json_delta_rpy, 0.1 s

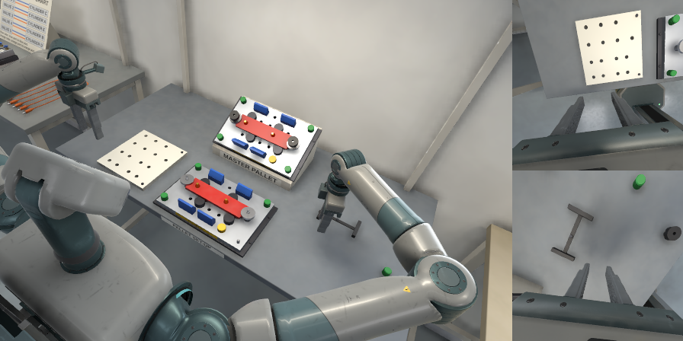R 591 -292 81, 0 1 -100, -95 -32 0, 39. L 399 492 185, 0 0 -100, 0 -100 0, 66. Base. Camera -45 -347 867, 64 31 -71, 52 -85 9

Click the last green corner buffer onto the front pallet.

{"right": {"position": {"x": 0.4, "y": -25.0, "z": -0.4}, "rotation": {"roll": 0.1, "pitch": 0.0, "yaw": -4.1}}}
